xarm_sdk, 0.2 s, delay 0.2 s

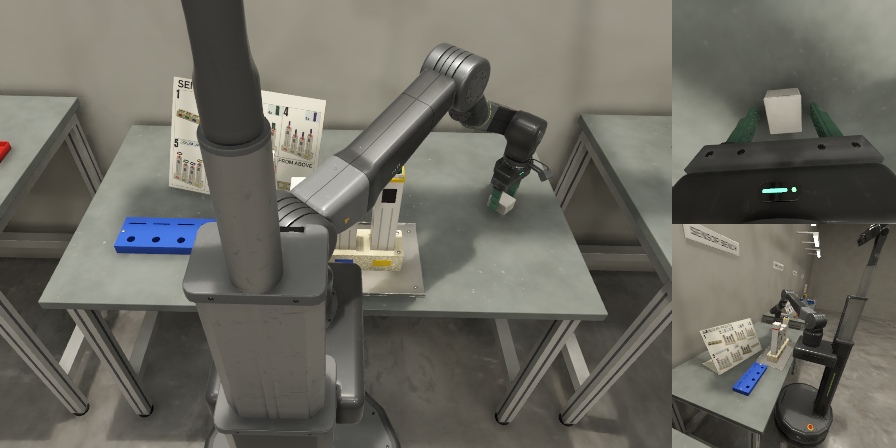R 525 -532 28, -1 0 -100, -67 74 1, 73. Base. Camera -457 -77 926, 70 0 -72, 2 -100 2
arm.set_servo_cartesian([525.3, -532.2, 27.6, 179.7, -0.2, -137.8])
arm.set_gripper_position(567)
base.move(0.0, 0.0, 0.0)

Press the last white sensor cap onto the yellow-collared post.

arm.set_servo_cartesian([525.4, -531.6, 16.4, 179.7, -0.2, -137.8])
arm.set_gripper_position(301)
base.move(-0.1, 0.0, 0.0)
